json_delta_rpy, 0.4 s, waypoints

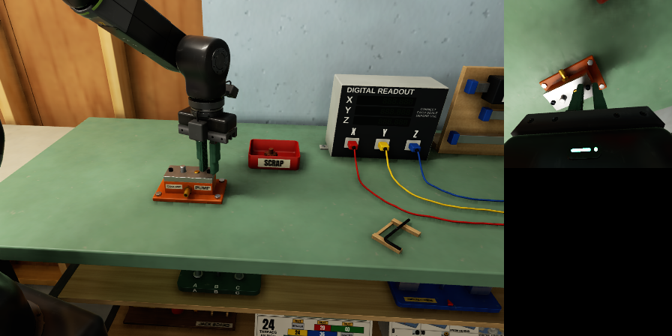R 481 -155 68, -2 1 -100, -7 -100 -1, 16. Camera -69 -455 415, 82 30 -49, 35 -94 2

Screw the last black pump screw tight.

{"arm": {"position": {"x": -0.1, "y": -0.2, "z": -0.1}, "rotation": {"roll": 0.1, "pitch": 0.1, "yaw": 10.4}}}
